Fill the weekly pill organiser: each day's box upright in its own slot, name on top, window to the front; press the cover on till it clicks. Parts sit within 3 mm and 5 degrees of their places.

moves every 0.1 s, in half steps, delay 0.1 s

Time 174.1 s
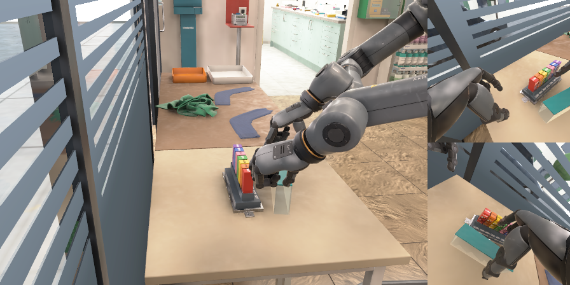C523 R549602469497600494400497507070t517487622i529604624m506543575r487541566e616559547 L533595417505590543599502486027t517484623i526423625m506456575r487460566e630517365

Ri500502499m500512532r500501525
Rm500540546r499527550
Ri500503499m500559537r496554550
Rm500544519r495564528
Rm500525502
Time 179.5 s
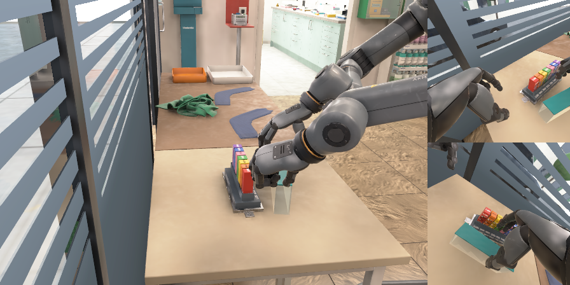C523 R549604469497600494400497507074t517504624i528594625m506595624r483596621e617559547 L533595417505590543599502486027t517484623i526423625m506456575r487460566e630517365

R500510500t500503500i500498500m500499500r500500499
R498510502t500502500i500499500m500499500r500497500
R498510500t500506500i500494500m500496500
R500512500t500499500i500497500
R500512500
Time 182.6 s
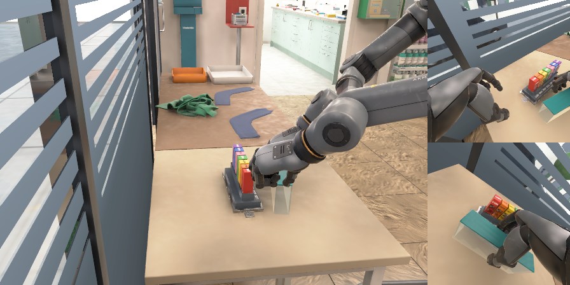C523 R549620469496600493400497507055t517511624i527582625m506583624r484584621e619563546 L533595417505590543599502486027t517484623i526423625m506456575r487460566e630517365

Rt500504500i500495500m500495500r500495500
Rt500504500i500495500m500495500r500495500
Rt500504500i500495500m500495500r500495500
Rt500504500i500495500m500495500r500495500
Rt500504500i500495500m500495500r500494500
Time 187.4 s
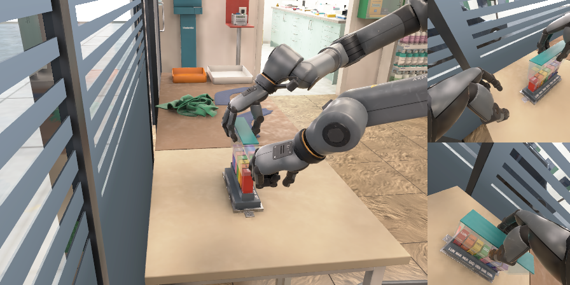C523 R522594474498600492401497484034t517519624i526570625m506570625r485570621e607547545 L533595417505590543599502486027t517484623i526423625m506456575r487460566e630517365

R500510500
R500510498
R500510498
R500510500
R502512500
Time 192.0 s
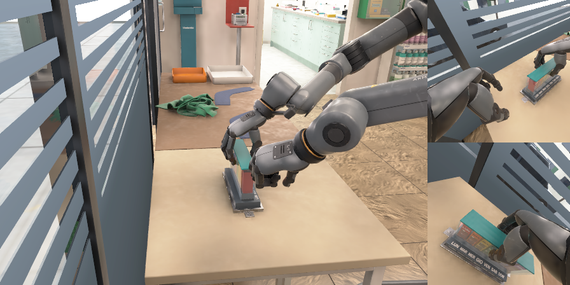C523 R522611474498600492401496484034t517519624i526570625m506570625r485570621e610552542 L533595417505590543599502486027t517484623i526423625m506456575r487460566e630517365

R500506500
R500506500
R500504500
R500502500
R500504500
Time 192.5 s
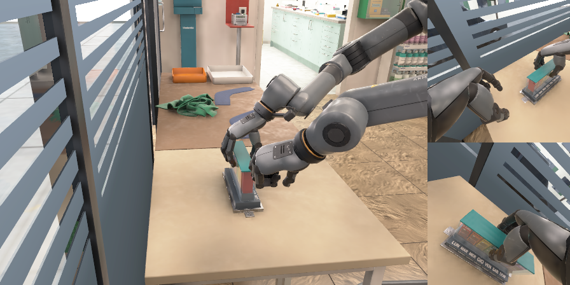C523 R522612474498600492401496484034t517519624i526570625m506570625r485570621e610553541 L533595416505590543599502486027t517484623i526423625m506456575r487460566e630517365

hold
R500506500
R500508500
R500500500
hold
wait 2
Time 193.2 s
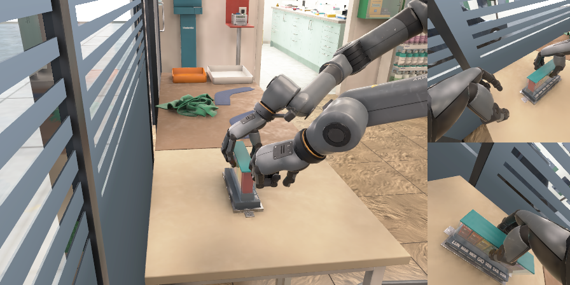C523 R522613474498600492401496484034t517519624i526570625m506570625r485570621e610553541 L533595417505590543599502486027t517484623i526423625m506456575r487460566e630517365

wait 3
R500504500
R500508500
R500510500
R500512500
hold
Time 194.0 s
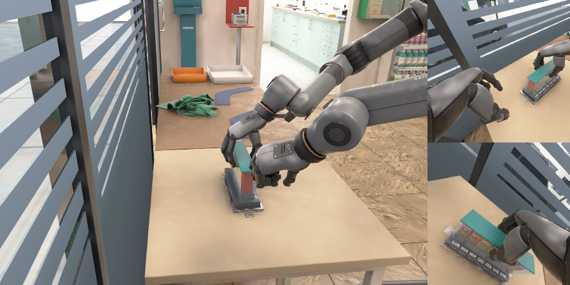C523 R522613474497600492401496484034t517519624i526570625m506570625r485570621e610553541 L533595417505590543599502486027t517484623i526423625m506456575r487460566e630517365

hold
R500514500
hold
Ri499484496m500492497r500496499
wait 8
Rt504535488i499481494m500490496r500495499
Rt504537488i499480494r500495499
R500516500r500495499
Rr500495499
Rr500495499
R498518500
hold
hold
R498520500
hold
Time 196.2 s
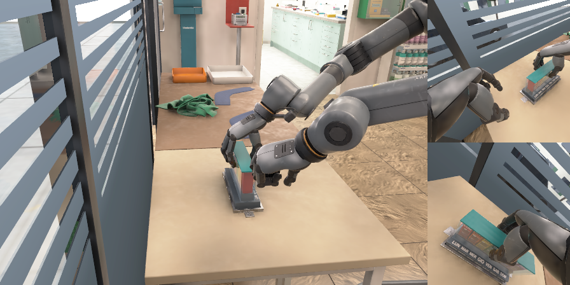C523 R522613474497600492401496484034t516519624i526570625m506570624r485570621e610553540 L534595417505590543599502486027t517484623i526423625m506456575r487460566e630517365

R500522502
hold
hold
hold
R500524500
hold
hold
R500526500
hold
R500528502
hold
hold
R500530500
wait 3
R500528500
R500526502
R500524500
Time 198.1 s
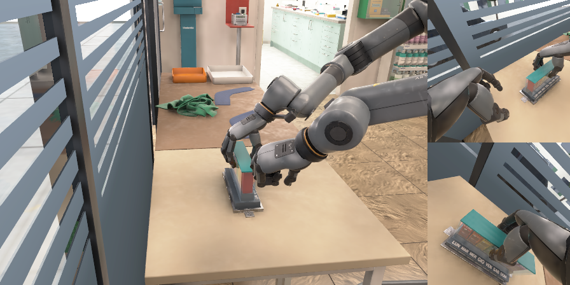C523 R522613474497600492401496485034t516520623i526570625m506570624r485570621e610553540 L534594417504590543599502486027t517484623i526423625m506456575r487460566e630517365

R500522500
hold
R500520502
R500518500
R500516500
hold
R500514500
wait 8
R498514502
R498512502
hold
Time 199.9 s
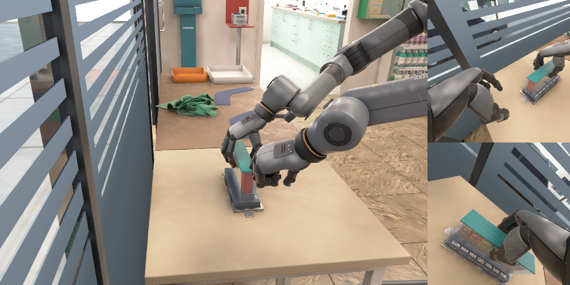C523 R522613474497600492401496484034t516519624i526570625m506570624r485570621e610553540 L533595417505590543599502486027t517484623i526423625m506456575r487460566e630517365

hold
R500510502
hold
hold
hold
R500508502
hold
hold
hold
hold
R500506500
hold
hold
hold
R500504502
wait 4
R500502500
hold
R500500500
hold
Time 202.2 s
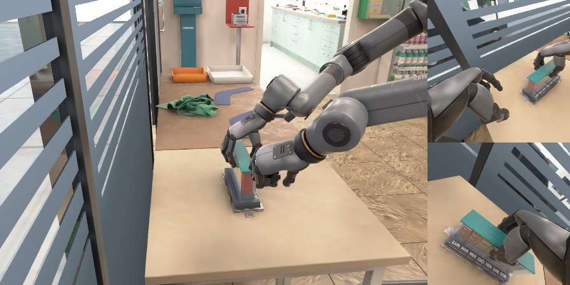C523 R522613474498600492401496484034t516520624i526570625m506570624r485570621e610553541 L533595416505590543599502486027t517484623i526423625m506456575r487460566e630517365

hold
R500498502
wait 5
R500498500
hold
hold
hold
R500496500
hold
R500494500
hold
R500494500
hold
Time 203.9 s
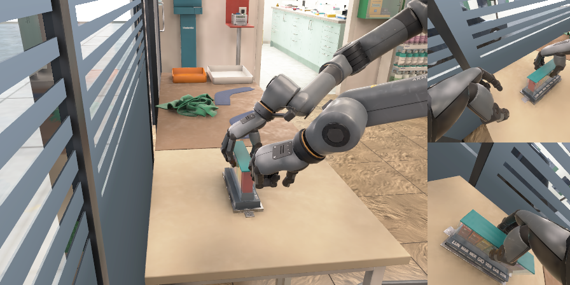C523 R522612474498600492401496485034t516519624i526570625m506570624r485570621e610553541 L533595417505590543599502486027t517484623i526423625m506456575r487460566e630517365

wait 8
R500498500
R500500500
R502502500
hold
R500502500
R500502500
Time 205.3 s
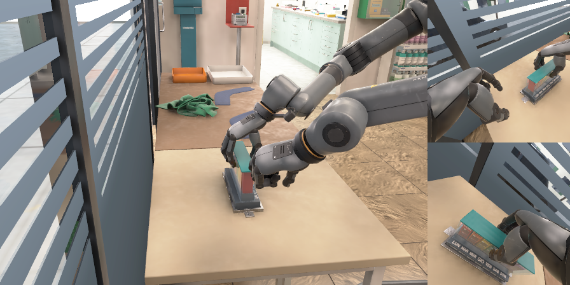C523 R522613474498600492401496485034t516519624i526570625m506570624r485570621e611553541 L533595416505590543599502486027t517484623i526423625m506456575r487460566e630517365

R500504500
hold
hold
Rt503537487m500490497r501494498
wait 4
Rt501519496i499489498m500495499r500497499
Rt500499500i500499500m500499500r500499500
Ri500501500m500501500r500501500
R500506500t500499500i500502500m500502500r500502500
Rt500499500i500502500m500503500r500503500
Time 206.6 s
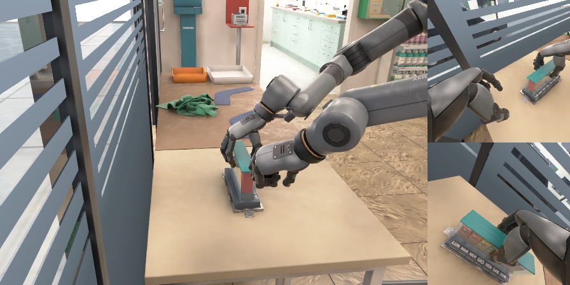C523 R522613474497600492401496484038t516517624i526572625m506572624r485571621e611553541 L533595417505590543599502486027t517484623i526423625m506456575r487460566e630517365

Rt500499500i500503500m500503500r500503500
Rt500493500i501508500m500508500r499509500
Rt501489500i501513500m500513500r499513500
Rt501489500i501514500m500514500r499514500
hold
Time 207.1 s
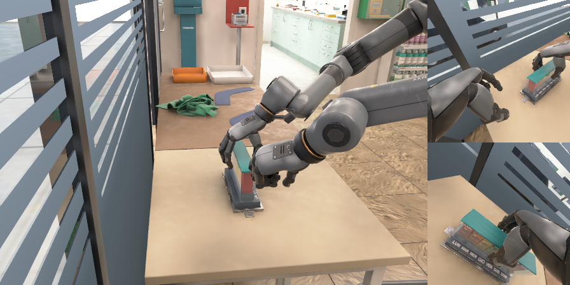C523 R522614474497600492401496484057t517509624i527582625m506582624r484582621e611554540 L533595416505590543599502486027t517484623i526423625m506456575r487460566e630517365

Rt500497500
hold
Rr500501500
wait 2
R500492500 L504498499t500505500i500495500
R500482502t500497500i500503500m500504500r500504500 L508498498t500510500i501490500
R500468502t500491500i501509500m500509500r499509500 L514498497t500515500i501485500
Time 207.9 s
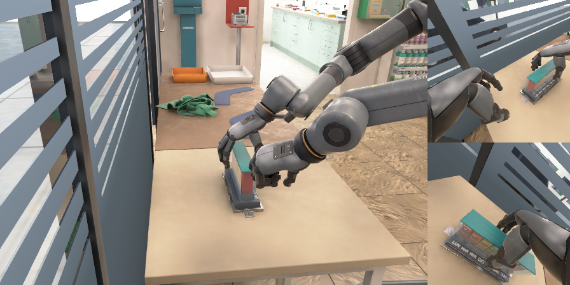C523 R522612474497600492401496484070t517503624i527590625m506590624r484590621e610553541 L534595416505590543599502486034t517488624i527419625m506456575r487460566e631517365

R500458502t500486499i501511500m500514500r499511500 L520496497t500518500i502483500
R502442500t500486498i501511499m500514500r499513500 L526492496t500518499i501486500
R509436502501500504500i501508499r499510500 L532492497t500514498i501486498
R528440508499500513500i501505499e509498547 L538492495
R549452517497502521500i500503499 L544492494
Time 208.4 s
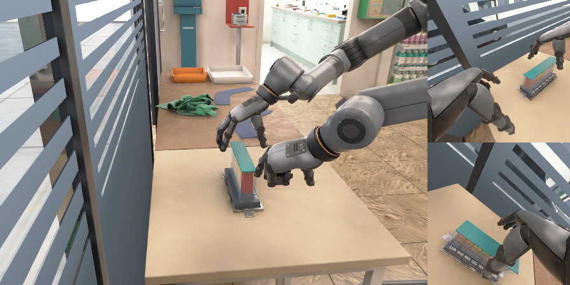C523 R523599474495599492401493484096t517488622i529605624m506606625r482606621e609551545 L540593415505590543599502486067t517510623i529397624m506456575r487460566e635514362

R565470524496502526500 L550490493
R573484524496500528500 L554488494
R575494524496500530500 L557490491
R573500524496500530500 L559490489
R574502526496500528500e566522555 L555490489
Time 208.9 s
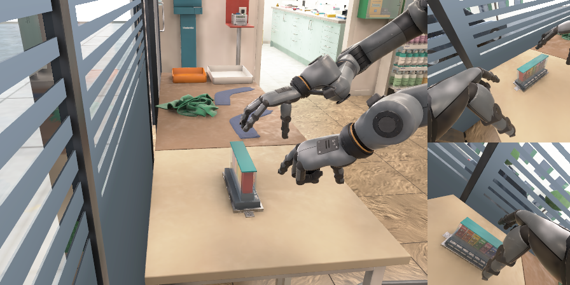C523 R540593481469594488406467486096t517487622i529606623m506607624r482607621e622558562 L554591413504590543599502486070t517512622i529394623m506456575r487460566e646509356

R574504526496500526500 L547490491
R574510526496500526500 L540490495
R571518525498500525500 L534492496
R560522521499500521500e558510530 L526494496
R546522514497498515500 L519496496
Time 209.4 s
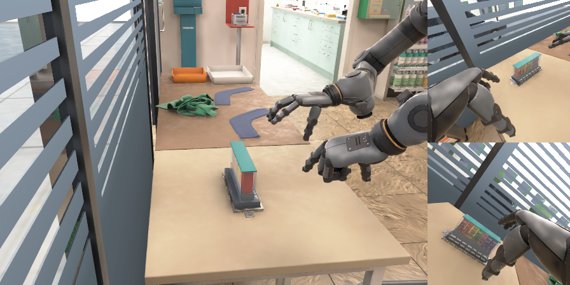C523 R558594488447584485417446488096t517487622i529606623m506607624r482607621e641564575 L566588411504590543599502486070t517512622i529394623m506456575r487460566e656503353

R532518507498498511500 L514498497
R519512504 L510498498
R509506502500500502500
hold
hold
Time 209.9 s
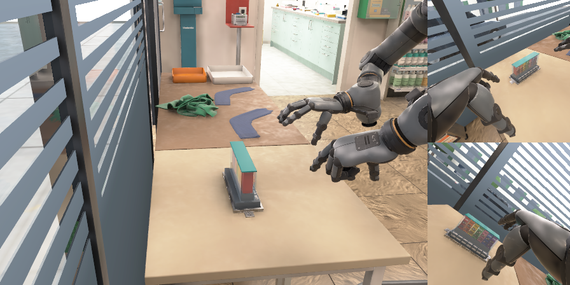C523 R564597489442579484421440488096t517487622i529606623m506607624r482607621e648565579 L568588410505590543599502486070t517512622i529394623m506456575r487460566e659501353

hold
hold
hold
hold
hold
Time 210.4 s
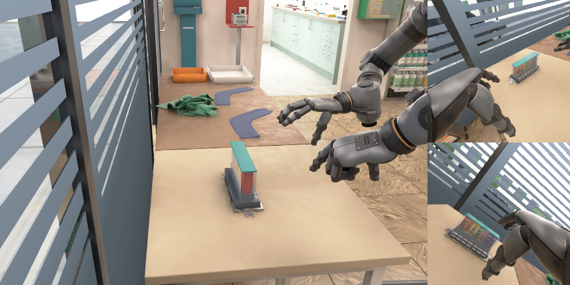C523 R564597490442580484421440488096t517487622i529606623m506607624r482607621e648565579 L568588410505590543599502486070t517512622i529394623m506456575r487460566e659501353

hold
hold
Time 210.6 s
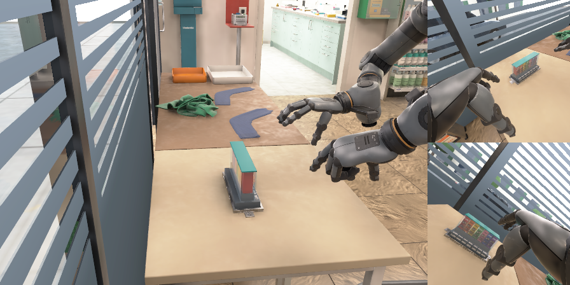C523 R564597489442580484421440488096t517487622i529606623m506607624r482607621e648565579 L568588410505590543599502486070t517512622i529394623m506456575r487460566e659501353

hold
hold
hold
hold
hold
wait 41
done
